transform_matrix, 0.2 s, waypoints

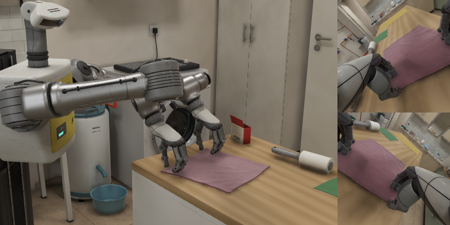R 474 47 22, 0 0 -100, 85 -52 0, 34, tips 14 25 134, 25 76 135, 6 76 135, -11 77 131. L 578 215 22, 0 0 -100, -89 46 0, 35, tips 14 -25 134, 25 -76 135, 6 -76 135, -11 -76 131. Camera 643 -1360 623, -12 95 -28, 99 13 0
right matrix: 0.521 0.854 0.002 0.474 0.854 -0.521 -0.003 0.047 -0.001 0.003 -1.000 0.022; gripper: 0.034; thumb: 0.014 0.025 0.134; index: 0.025 0.076 0.135; middle: 0.006 0.076 0.135; ring: -0.011 0.077 0.131
left matrix: -0.459 -0.888 -0.004 0.578 -0.888 0.459 -0.002 0.215 0.003 0.002 -1.000 0.022; gripper: 0.035; thumb: 0.014 -0.025 0.134; index: 0.025 -0.076 0.135; middle: 0.006 -0.076 0.135; ring: -0.011 -0.076 0.131

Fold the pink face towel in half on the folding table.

right matrix: 0.521 0.854 0.002 0.473 0.854 -0.521 -0.001 0.047 0.000 0.003 -1.000 0.013; thumb: 0.015 0.025 0.134; middle: 0.006 0.077 0.135
left matrix: -0.460 -0.888 -0.003 0.578 -0.888 0.460 -0.002 0.215 0.003 0.001 -1.000 0.013; index: 0.024 -0.076 0.135; middle: 0.006 -0.075 0.135; ring: -0.011 -0.077 0.131
